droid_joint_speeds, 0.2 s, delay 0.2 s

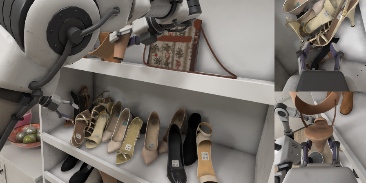R joints 166 22 66 46 -91 112, 529 -250 1640, 17 91 -38, 93 -27 -24, 47. L joints 149 -7 114 -47 29 -68, 660 136 1271, 75 -34 -56, -39 46 -80, 63. Torso joints 816. Camera 43 -607 1630, 84 49 -24, 52 -85 7

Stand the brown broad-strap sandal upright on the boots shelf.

[-0.42, -0.07, -0.61, -0.06, 0.32, 0.08, 0.61, -0.11, -0.10, -0.07, 1.06, 0.06, -1.38, 0.34, 0.000]
